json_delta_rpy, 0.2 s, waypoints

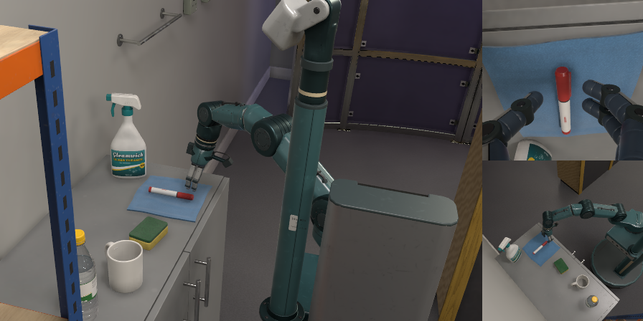R 425 491 868, 0 19 -98, -100 1 0, 35, tips 0 -25 122, 10 24 123, -10 24 123. Camera -889 95 1695, 86 17 -48, 24 -97 7

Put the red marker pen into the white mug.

{"arm": {"position": {"x": 1.3, "y": 15.7, "z": -20.0}, "rotation": {"roll": 0.6, "pitch": -0.1, "yaw": -0.5}, "grip": 0.26, "thumb": {"thumb_x": 0.0, "thumb_y": 3.1, "thumb_z": -0.6}, "index": {"index_x": 0.0, "index_y": -2.0, "index_z": -0.3}, "middle": {"middle_x": 0.0, "middle_y": -2.0, "middle_z": -0.3}}}
